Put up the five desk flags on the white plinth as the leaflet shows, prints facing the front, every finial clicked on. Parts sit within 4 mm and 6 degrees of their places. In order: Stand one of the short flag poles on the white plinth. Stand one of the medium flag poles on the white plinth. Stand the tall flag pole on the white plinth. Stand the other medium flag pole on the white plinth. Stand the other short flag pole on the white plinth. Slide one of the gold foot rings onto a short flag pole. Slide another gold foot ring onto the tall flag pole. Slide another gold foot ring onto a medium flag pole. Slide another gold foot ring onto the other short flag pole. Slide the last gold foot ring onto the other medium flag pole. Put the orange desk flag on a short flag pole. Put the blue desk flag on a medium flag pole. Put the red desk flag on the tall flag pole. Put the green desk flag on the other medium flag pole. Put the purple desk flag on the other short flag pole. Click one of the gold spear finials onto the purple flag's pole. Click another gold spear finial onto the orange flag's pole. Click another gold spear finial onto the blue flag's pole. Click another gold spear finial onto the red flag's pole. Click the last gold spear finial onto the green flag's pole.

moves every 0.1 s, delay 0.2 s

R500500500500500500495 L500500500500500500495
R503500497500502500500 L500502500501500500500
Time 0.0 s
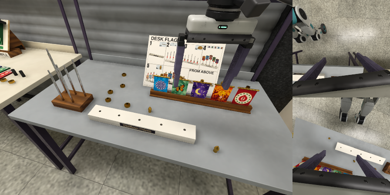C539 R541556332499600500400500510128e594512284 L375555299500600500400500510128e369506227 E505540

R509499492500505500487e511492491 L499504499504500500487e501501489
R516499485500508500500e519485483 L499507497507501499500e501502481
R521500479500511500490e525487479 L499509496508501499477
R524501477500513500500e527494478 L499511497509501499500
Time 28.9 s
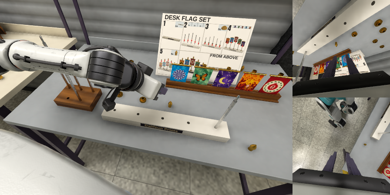C547 R608554244499600501492499600038e628522180 L513584341547571553425500566036e410539322 E525548

L458493512500503500500
L456494510500503500500
L456495506
L456496502500501500500
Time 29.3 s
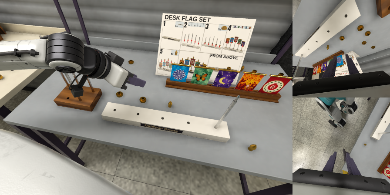C547 R608555244499600501492499600038e628522180 L494581347550571550429500571036e388536305 E525548

L457496498
L457496496
L457497493500499500500
L456498491500497500500e487498447
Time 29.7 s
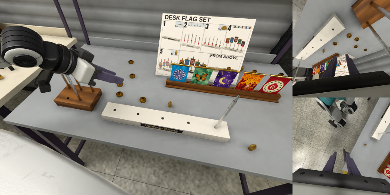C547 R608555244499600501492499600038e628522180 L474579347551571549431500572036e374533283 E525548

L456500489500496501500e492501447
L457504488500495501500e496499448
L457506486499493501500e500499448
L456505485500492500500
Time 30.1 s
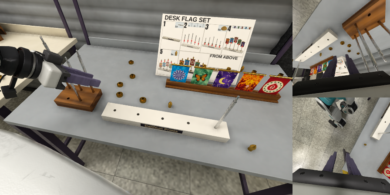C547 R608555244499600501492499600038e628522180 L454579343548571552427500568036e368531259 E525548

L459512489500492500500
L465522497499493500500
L470530505499494500500e502502489
L475535511500494501500e499504502
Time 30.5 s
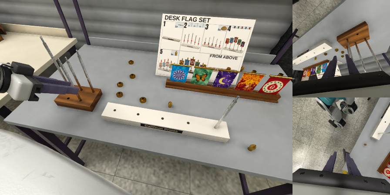C547 R608555244499600501492499600038e628522181 L436583338542570557420500559036e369531237 E525548

L488532517500496501500e495504518
L504526522
L512519522
L514512519500499500500
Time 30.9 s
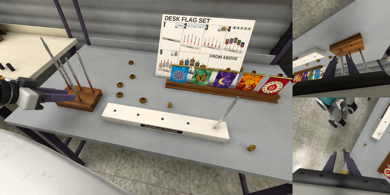C547 R608556244499600501492499600038e628522180 L428598344538571559416500554036e369533237 E525548

L511506516
L507504512
L503502507
hold
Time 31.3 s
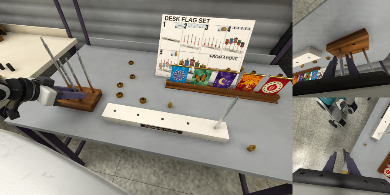C547 R608556244499600501492499600038e628522180 L434603352538571560416500554036e367535251 E525548

hold
L500500500500500500464
hold
hold
hold
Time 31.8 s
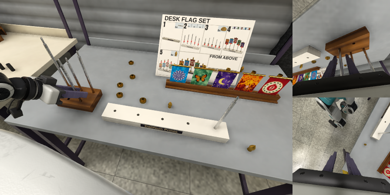C547 R608556244499600501492499600038e628522180 L434604354538571560416500553036e367536254 E525548

hold
hold
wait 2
L500494500
L500488500
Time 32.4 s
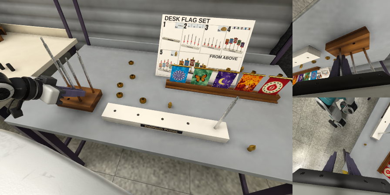C547 R608556244499600501492499600038e628522180 L434604354538571560416500554009e367536254 E525548

L500482499e500502495
L499479500e500503494
L499478500
L502478498
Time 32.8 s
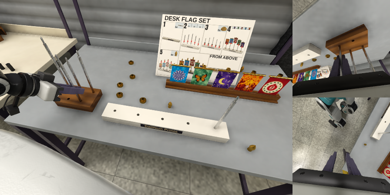C547 R608555244499600501492499600038e628522180 L434598353538571560415500553009e367535252 E525548

L516479489500504500500
L530480481500508500500
L539485484500510500500e500502512
L543491492500511500500e500503527
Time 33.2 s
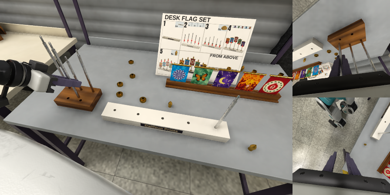C547 R608554244499600501492499600038e628522180 L437588351539571559417500555009e367534250 E525548

L545494498500511500500
L546495500500509500500
L546497503500505500500
L545501505500503500500
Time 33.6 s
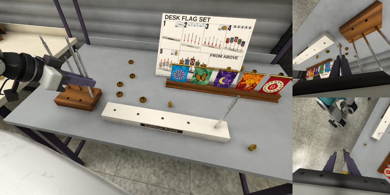C547 R608555244499600501492499600038e628522180 L455583347548571552427500568009e368534261 E525548

L545503505
L545503503500500499500
L545502499500499499500
L544503496500498500500e531498548
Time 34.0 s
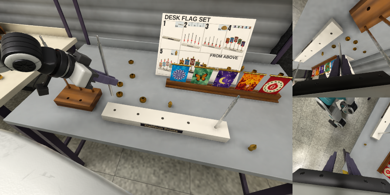C547 R608554244499600501492499600038e628522180 L476583348550571549431500572009e374534283 E525548

L542503491500496500500e535497547
L541503487500495500500e540499544
L539503485500495500500e545501541
L538503485500495500500e549502537
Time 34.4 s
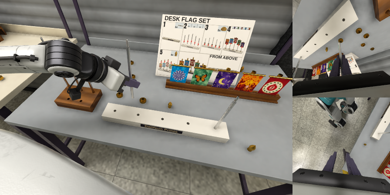C547 R608556244499600501492499600038e628522180 L495586346549571550428500569009e388535305 E525548

L540503484500495499500e555502534
L542504483500496499500
L541503482500496500500
L540501481500496500500
